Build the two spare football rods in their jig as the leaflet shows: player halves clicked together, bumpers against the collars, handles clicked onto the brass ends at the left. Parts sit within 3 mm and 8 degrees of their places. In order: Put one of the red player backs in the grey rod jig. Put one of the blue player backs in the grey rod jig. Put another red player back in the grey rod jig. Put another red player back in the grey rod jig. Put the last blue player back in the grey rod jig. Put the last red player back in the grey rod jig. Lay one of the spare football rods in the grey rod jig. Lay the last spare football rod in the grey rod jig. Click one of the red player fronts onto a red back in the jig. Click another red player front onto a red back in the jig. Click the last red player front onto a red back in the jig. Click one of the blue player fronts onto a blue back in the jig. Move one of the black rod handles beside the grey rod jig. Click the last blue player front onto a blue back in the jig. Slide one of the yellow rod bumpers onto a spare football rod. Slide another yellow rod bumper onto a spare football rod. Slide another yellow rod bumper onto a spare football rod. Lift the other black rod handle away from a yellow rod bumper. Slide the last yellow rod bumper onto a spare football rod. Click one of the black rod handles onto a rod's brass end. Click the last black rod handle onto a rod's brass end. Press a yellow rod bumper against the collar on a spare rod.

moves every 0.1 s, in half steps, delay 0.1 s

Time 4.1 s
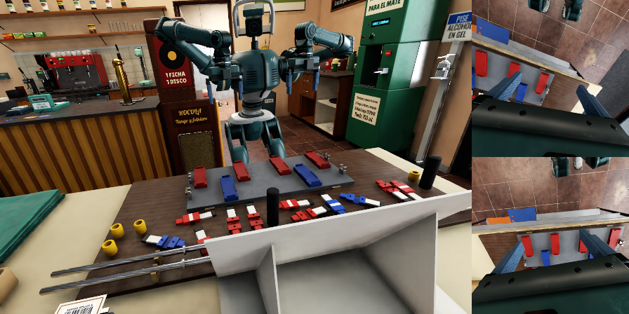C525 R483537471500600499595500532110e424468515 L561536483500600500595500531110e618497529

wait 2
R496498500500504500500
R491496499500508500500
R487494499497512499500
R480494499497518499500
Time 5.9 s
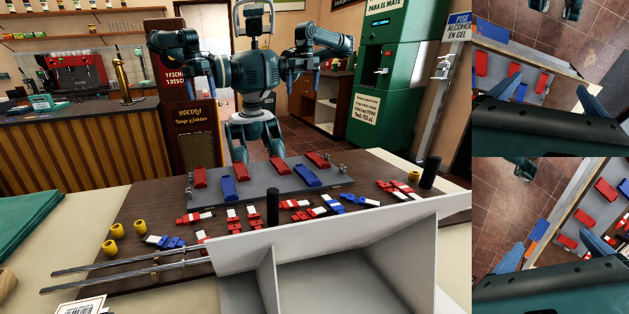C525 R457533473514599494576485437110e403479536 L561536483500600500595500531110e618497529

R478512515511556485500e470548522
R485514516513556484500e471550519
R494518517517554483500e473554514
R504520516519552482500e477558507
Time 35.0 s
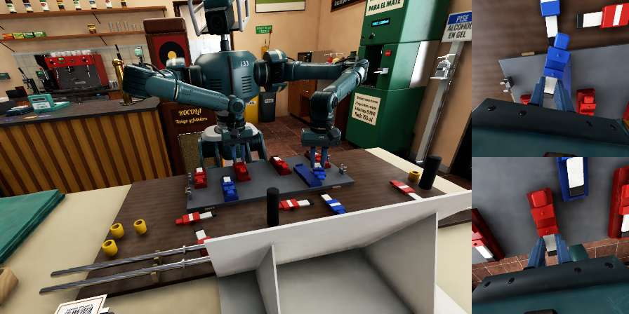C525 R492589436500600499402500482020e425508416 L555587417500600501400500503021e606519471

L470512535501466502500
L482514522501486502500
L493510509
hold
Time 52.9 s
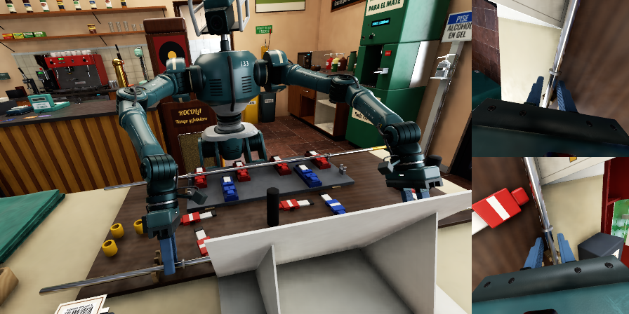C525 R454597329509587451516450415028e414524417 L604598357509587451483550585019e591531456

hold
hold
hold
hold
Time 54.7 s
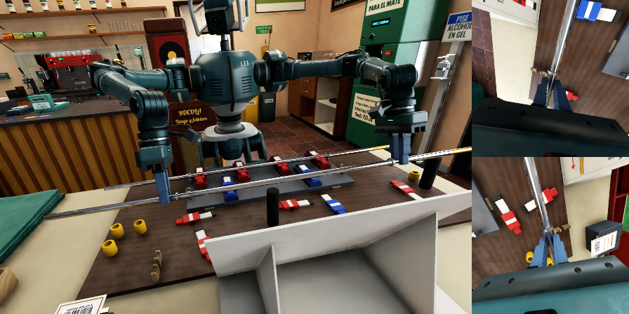C525 R449569358504597475518475405013e394503425 L599569387505597477482524595013e608512476

R478524617527500505500e456498525 L476526618526500507500
R479542610525500504500e463510520 L477542611524500506500
R480554601520500503500e467516519 L480554601521500505500
R484558583515500501500 L484558583514500503500
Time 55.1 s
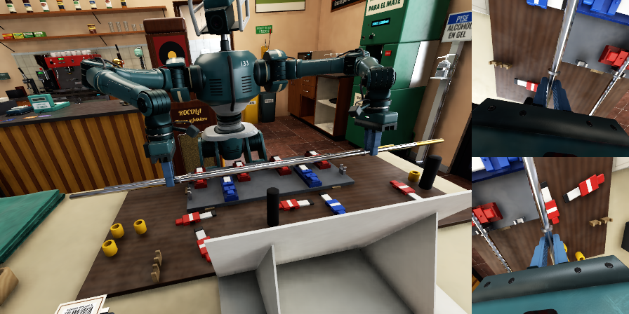C525 R445576382500600493518493402013e385504430 L594577411502600494482506598013e614514487

R488552560509500501500 L487554562510500503500
R494540534 L494542534
R497528516 L497528516
R500514504 L498512505
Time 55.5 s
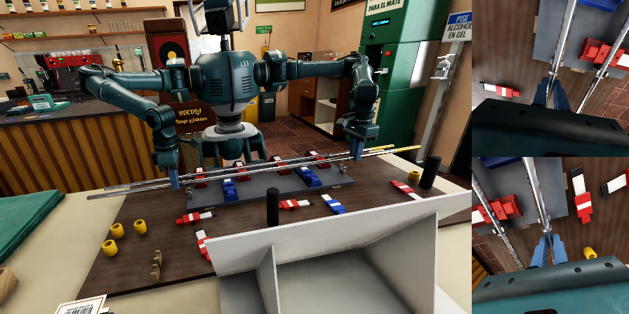C525 R443586392499600499518499402013e383508431 L592587422500600500482500598013e616517492

L499502503
hold
hold
R500502500 L499506503
R500510500 L499514503
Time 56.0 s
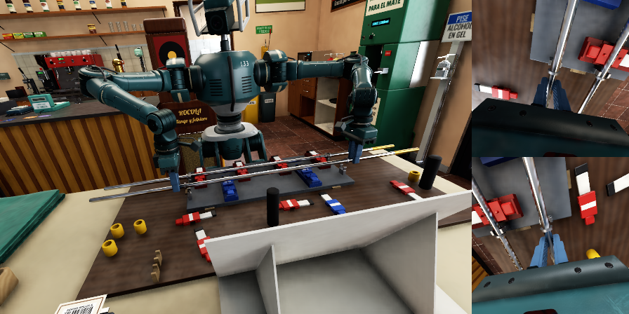C525 R443588393499600499518499402013e383508431 L592588422501600500482500598013e616517492

R500516500 L499518503
R500518500 L500516500
R501516502 L500516500
R501512502 L500512500
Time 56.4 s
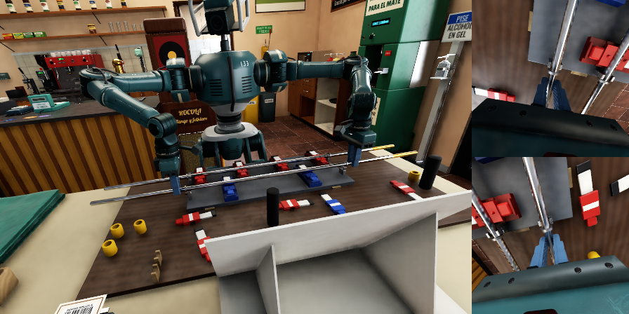C525 R443592393499600499518499402013e383510431 L592592422500600500482500598013e615518491

R500508500 L498508501
R500506500499500498500 L498506501
hold
hold
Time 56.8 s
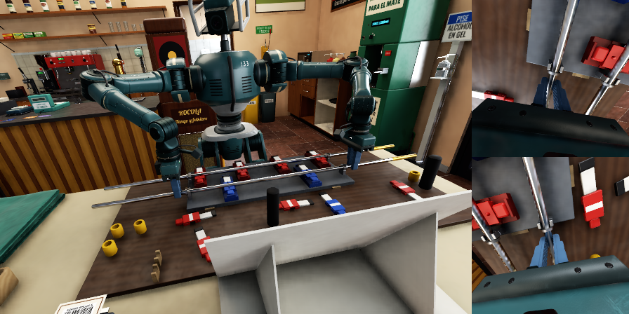C525 R443594393499600498518499402013e384511430 L592595422500600500482500598013e615519491

R500502500500500500515 L500502500500500500515
hold
hold
hold
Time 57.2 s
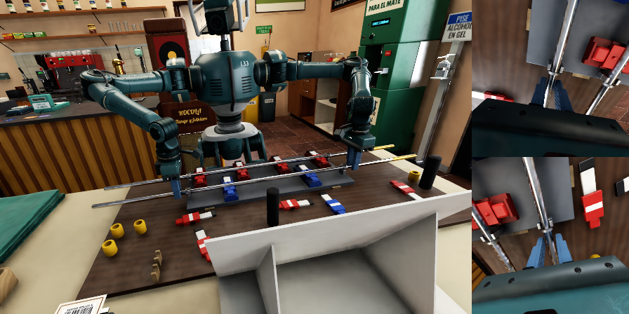C525 R443594393499600498518499402028e384511430 L592595422500600500482500598027e615519491

hold
hold
R500480500 L501482502
R503460497499504498500 L502464499500496500500
R517448470494528496500 L515448484499472498500
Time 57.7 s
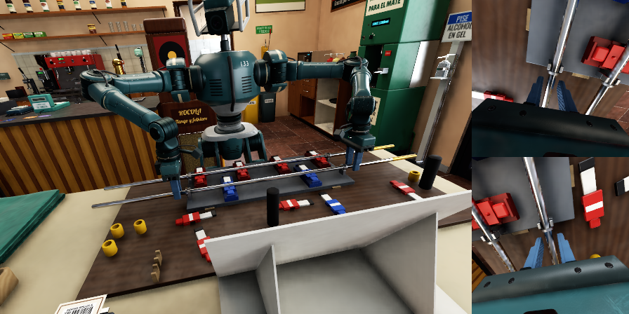C525 R443591393500600498518498402028e383509431 L592592422500600500482500598028e616518491

R536448442492554495518e530476482 L530446467501448497518
R550468422490568491500e547482472 L544464452501434497500
R554486411489576487500 L553486442500426496500
R556498409488578485500 L555496441498422494500e480494452
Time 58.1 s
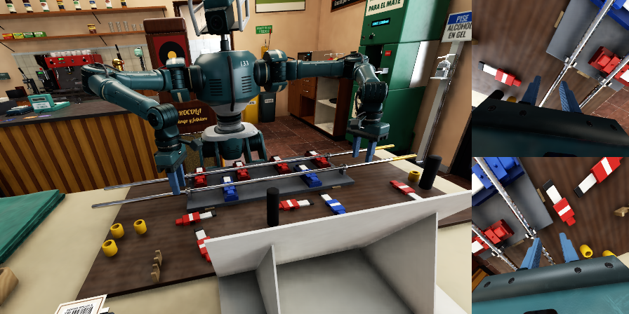C525 R451582380504600491477492403045e392506426 L599583414502600501445501583046e613516485

R556500409489578483500 L552500444498424494500
R556504409490578480500 L552500444496426495500
R556510409490576480500 L554502444495424493500
R544530428493562481500 L556506443495426493500
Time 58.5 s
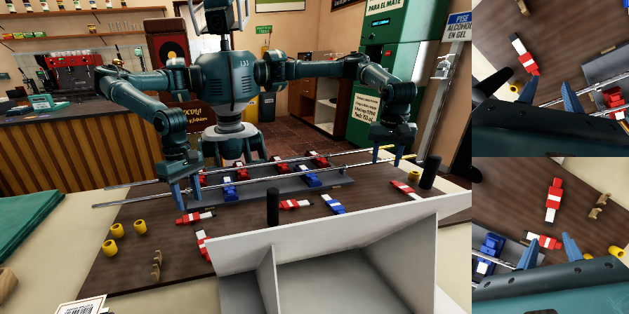C525 R463582360509598481426493433046e407510419 L611583402505600501408504540046e608516474

R530548450494548483500 L553514442495428493500
R514548475495528491500 L539532456496438495500
R504536492497510497500 L524548474496452495500
R499518498 L515546488496472495500
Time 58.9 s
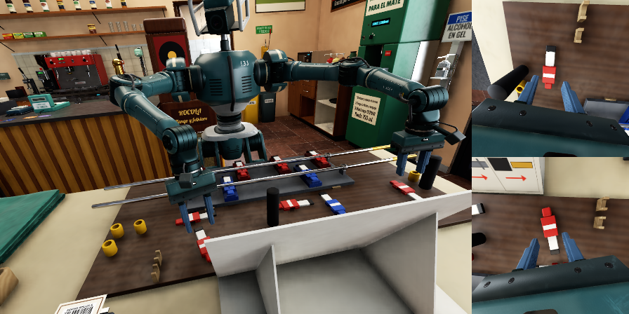C525 R468591351511596474409499458046e413516417 L620588391508600502401508490046e598521461

R498506501500500500500 L505532496
L500516500
hold
hold
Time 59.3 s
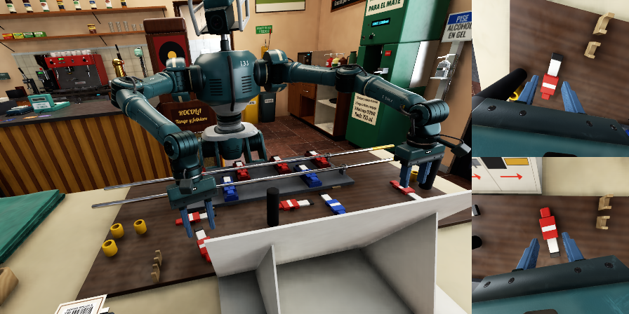C525 R468592351511596474409499458046e413517417 L621594390509600502402510482046e597523460

hold
R500508500 L502510499
R500518500 L501518497
R501528502 L499526498501502502500
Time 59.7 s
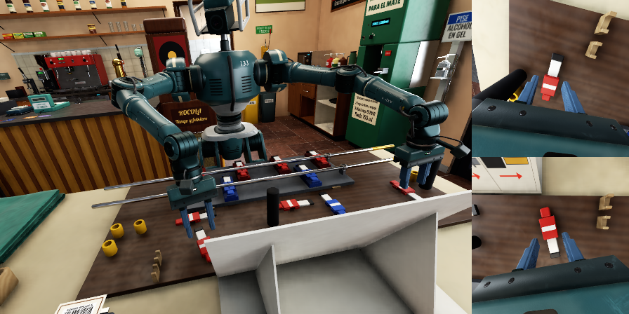C525 R468594351511596474409499458046e413518417 L622596390510600502402510482046e596525460

R501530502 L499528498
R500524500 L501524497500502500500
R500512500 L499514498
R500506500
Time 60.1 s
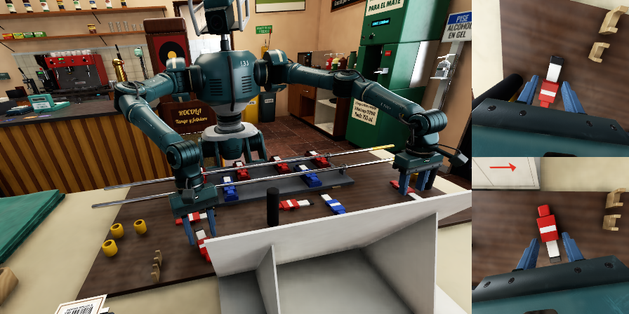C525 R468599351511596474409499458046e414520417 L621600390509600502402509484046e594528458

hold
L502500499
R500500500500500500460 L502500499500500500460
R500500500500500500460 L500500500500500500460
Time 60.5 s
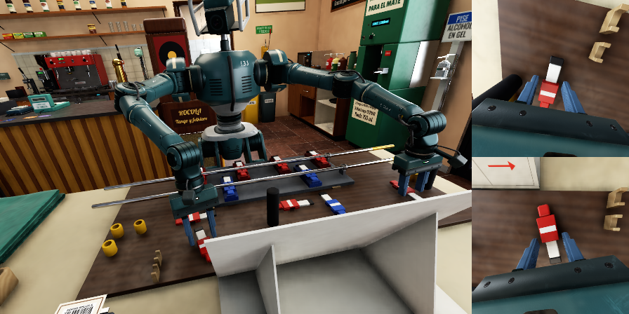C525 R468599351511596474409499458041e414520417 L622601390509600502402509484041e594528458

R500500500500500500460 L500500500500500500460
hold
hold
hold
R500480500 L500482500
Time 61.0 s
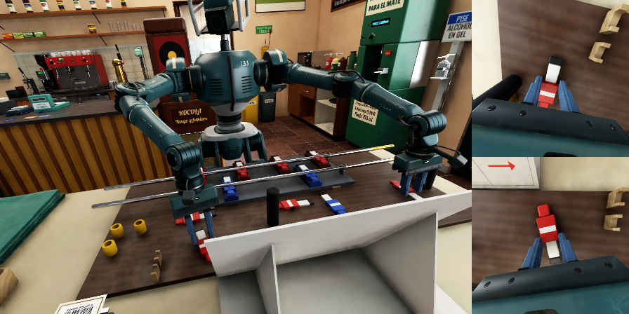C525 R468599351511596474409499458032e414520417 L622601390509600502402509484033e594528458

R500458504 L496460501500504500500
R496430523500504500500 L481430511503528501500
R491416550500508500500e454434513 L462416523505554502500
R484434587500510500500e434434525 L439434536506572504500
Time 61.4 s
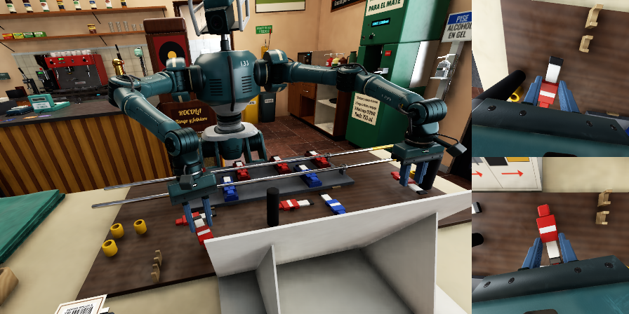C525 R467586356511596473408499461032e408511419 L617588392509600501401509504033e601520464

R478470617502512499500e430450530 L421466545508576504500
R474494631502514499500e433470532 L415488547508580504500e530480546
R475500633503514501500e441482531 L417496546506580504500
R475502633503514501500e449486530 L421502545506578504500
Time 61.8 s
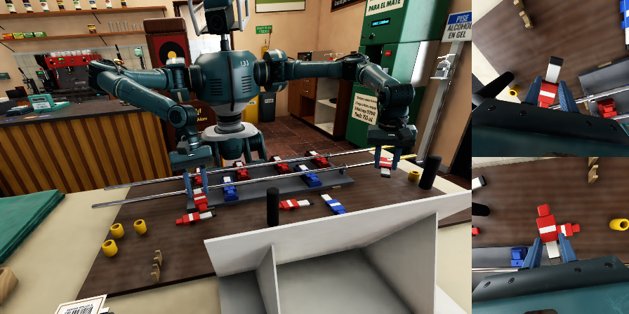C525 R462582382508596472405499469032e393503425 L600583402508600501419506559033e608515475

R475502633503514501500e453492528 L424502543506578504500
R476502631502512499500e460496525 L428500542506580504500
R477504628502512499500e469500520 L428502542506580504500
R479506615500510500500e480504514 L428502542506580504500
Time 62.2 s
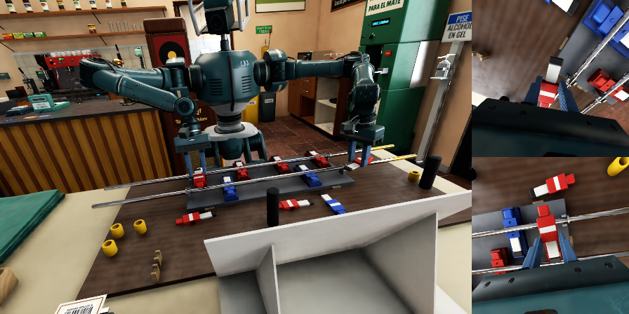C525 R458582410506596471402500478032e385502431 L584583411506600500467501594033e610514479

R482510594501506502500e489508506 L429502539503578503500
R489514562 L429500539503578503500
R495516532 L427500540503578503500
R500512511 L427502540503578503500
